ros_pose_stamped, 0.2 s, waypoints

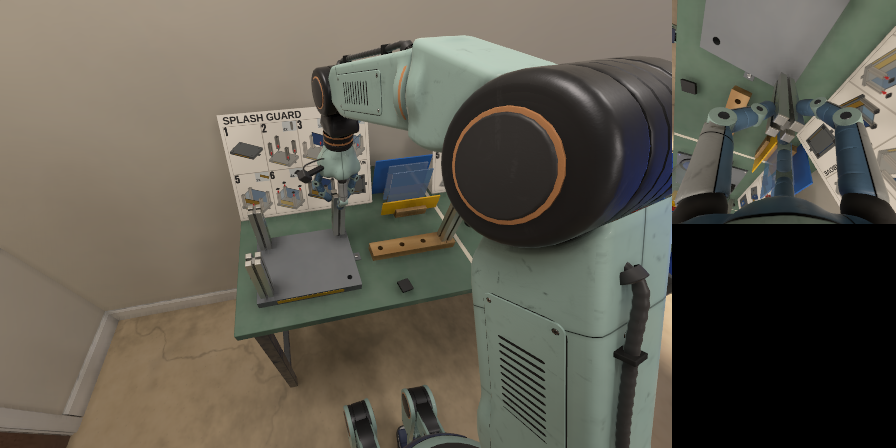R 505 94 157, 0 -1 -100, 100 0 0, 28, tips 0 -19 145, 20 13 146, -20 12 146. Base. Head -12 48. Camera 61 194 574, 65 -14 -74, -21 -98 0
pose: {position: {x: 0.5052, y: 0.0939, z: 0.1572}, orientation: {x: 0.708, y: 0.706, z: -0.002, w: 0.005}}
gripper: {position: 0.0281}
thumb: {thumb_x: 0.0000, thumb_y: -0.0194, thumb_z: 0.1454}
index: {index_x: 0.0202, index_y: 0.0128, index_z: 0.1455}
middle: {middle_x: -0.0196, middle_y: 0.0117, middle_z: 0.1463}
base: {forward: 0.0000, left: 0.0000, turn_left: 0.000}
head: {pan: -0.208, tilt: 0.838}

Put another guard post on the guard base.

pose: {position: {x: 0.5047, y: 0.0940, z: 0.1518}, orientation: {x: 0.708, y: 0.706, z: -0.002, w: 0.005}}
gripper: {position: 0.0132}
thumb: {thumb_x: 0.0000, thumb_y: -0.0067, thumb_z: 0.1393}
index: {index_x: -0.0026, index_y: 0.0045, index_z: 0.1335}
middle: {middle_x: 0.0045, middle_y: 0.0025, middle_z: 0.1341}
base: {forward: 0.0002, left: 0.0002, turn_left: 0.000}
head: {pan: -0.205, tilt: 0.838}
